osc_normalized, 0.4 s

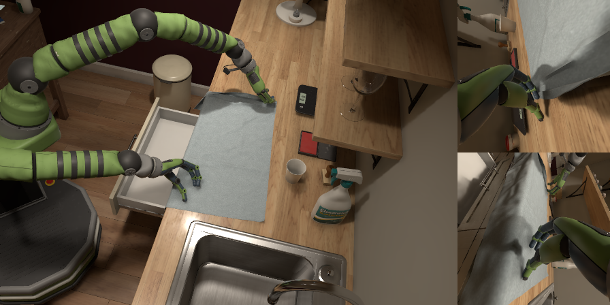R 562 549 927, 60 33 -73, -42 91 6, 52, tips 15 7 146, 24 75 144, 6 75 144. L 317 1057 935, 5 67 -74, -97 22 13, 30, tips 15 -19 147, 23 -63 144, 6 -64 143. Camera 1200 160 2098, -48 40 -79, 54 84 10

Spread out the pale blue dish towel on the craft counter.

[0.003, -0.001, 0.004, 0.000, 0.000, 0.000, 0.10, 0.000, 0.000, 0.000, 0.000, 0.000, 0.000, 0.000, 0.000, 0.000, 0.029, -0.002, -0.020, 0.000, 0.000, 0.000, 0.50, 0.000, 0.000, 0.000, 0.000, 0.000, 0.000, 0.000, 0.000, 0.000]
